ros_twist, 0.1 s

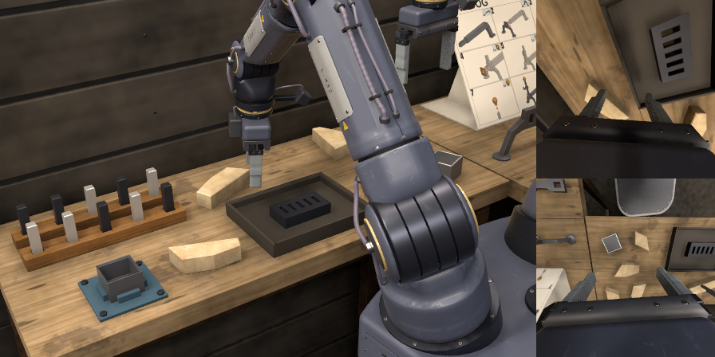R 403 -191 229, 0 0 -100, 0 100 0, 110. L 526 123 76, 11 -1 -99, -85 51 -10, 71. Base. Camera -380 748 644, 71 -52 -47, -60 -80 -3

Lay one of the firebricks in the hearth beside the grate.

right_twist: {linear: {x: 0.000, y: 0.000, z: 0.000}, angular: {x: 0.00, y: 0.00, z: 0.00}}
right_gripper: {position: 0.110}
left_twist: {linear: {x: 0.059, y: 0.013, z: -0.010}, angular: {x: -0.07, y: 0.08, z: 0.67}}
left_gripper: {position: 0.066}
cmd_vel: {linear: {x: 0.000, y: 0.000}, angular: {z: 0.00}}
